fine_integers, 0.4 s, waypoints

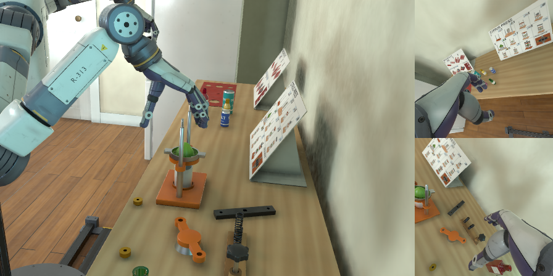R 383 -485 350, 0 0 -100, 100 0 0, 96, tips 15 -12 123, 21 106 124, 4 106 125, -13 107 122, -28 104 102. L 470 328 382, 1 0 -100, -100 0 -1, 52, tips 15 -13 124, 24 -80 125, 7 -80 125, -10 -40 66, -21 -39 60. Base. Camera 183 -1243 636, 32 87 -38, 95 -32 7
38327,-48528,35013,-22206,-22206,45,9600,1496,-1197,12309,2111,10564,12424,395,10618,12530,-1254,10668,12163,-2814,10436,10223,47038,32838,38231,-22149,22177,-35,5227,1473,-1278,12444,2380,-7996,12538,656,-8014,12526,-974,-4016,6570,-2100,-3865,5986,0,0,0

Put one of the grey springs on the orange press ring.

38379,-48551,34981,-22220,-22213,2,9600,1493,-1193,12310,2112,10562,12425,393,10616,12531,-1256,10666,12164,-2815,10434,10224,47067,32817,38273,-22151,22188,-2,5254,1471,-1294,12445,2425,-7988,12537,653,-8020,12522,-979,-4013,6554,-2070,-3859,5995,-720,-1367,1223
